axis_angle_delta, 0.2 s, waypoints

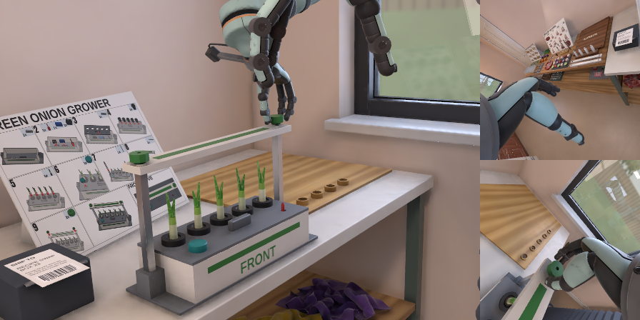R 325 -493 238, 0 0 -100, -81 -59 0, 36, tips 13 15 104, 20 63 105, 5 63 105. L 457 115 382, 0 0 -100, -100 0 0, 81, tips 13 10 103, 18 -89 104, 3 -90 105. Base. Camera 613 518 421, -20 -95 -25, -97 22 -5

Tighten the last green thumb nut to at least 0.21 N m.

right position: 0.0 0.0 0.0; rotation: 0.08 0.05 1.00 1.8; thumb: 0.0 0.0 0.0; index: 0.0 0.0 0.0; middle: 0.0 0.1 0.0
left position: 0.0 0.0 0.0
base: 0.0 0.0 0.0
